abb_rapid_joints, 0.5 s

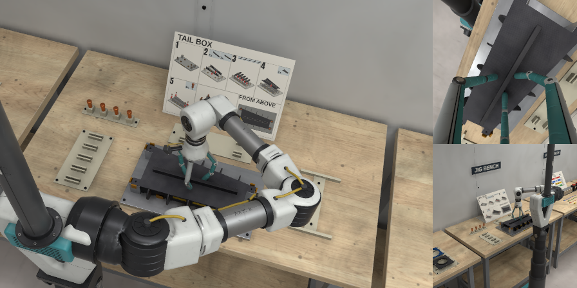R joints 72 54 -81 107 -100 90 -125, 431 -194 81, -7 -1 -100, 100 -3 -7, 49, tips 0 -26 199, 27 16 199, -30 17 199. Torso joints 479. Base. Camera -379 -410 1446, 57 11 -81, 27 -96 6
MoveAbsJ [71.8,53.6,-81.3,107.4,-99.6,90.0,-125.1], vmax, fine, tool0;
g_MoveTo 48.6;
Set_thumb [0.0,-25.8,199.2];
Set_index [27.0,16.2,198.8];
Set_middle [-30.2,17.2,199.2];
Set_torso [478.8];
Set_base [0.0,0.0,0.0];

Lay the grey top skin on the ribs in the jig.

MoveAbsJ [74.8,53.7,-79.4,108.1,-96.4,93.7,-124.8], vmax, fine, tool0;
g_MoveTo 51.6;
Set_thumb [0.0,-26.1,198.9];
Set_index [28.3,15.9,199.9];
Set_middle [-31.2,17.0,199.6];
Set_base [-0.1,-0.1,0.0];
